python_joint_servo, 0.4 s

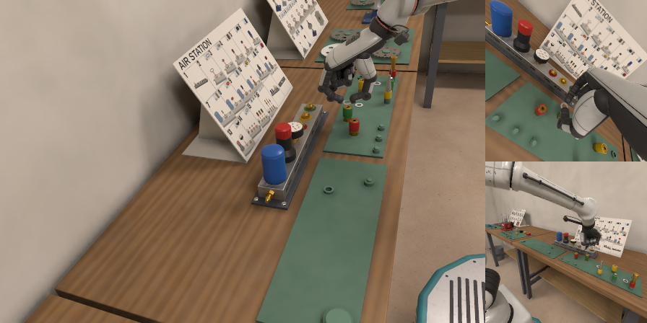R joints 27 -3 110 13 53 -62, 564 -161 66, -1 0 -100, 99 11 -1, 5, tips 24 47 155, 25 83 157, 9 64 89, -15 61 80, -31 59 73. Torso joints 249. Base. Camera 396 801 598, 38 -72 -58, -92 -37 -13
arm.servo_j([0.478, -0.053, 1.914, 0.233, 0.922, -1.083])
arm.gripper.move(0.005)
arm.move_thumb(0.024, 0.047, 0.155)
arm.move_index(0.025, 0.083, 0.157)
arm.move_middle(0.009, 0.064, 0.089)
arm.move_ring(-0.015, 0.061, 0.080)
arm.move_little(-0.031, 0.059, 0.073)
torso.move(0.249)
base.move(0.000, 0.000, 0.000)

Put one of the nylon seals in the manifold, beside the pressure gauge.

arm.servo_j([0.272, 0.056, 1.797, 0.082, 0.802, -0.683])
arm.gripper.move(0.000)
arm.move_thumb(0.025, 0.052, 0.152)
arm.move_index(0.026, 0.078, 0.154)
arm.move_ring(-0.015, 0.062, 0.080)
arm.move_little(-0.030, 0.059, 0.072)
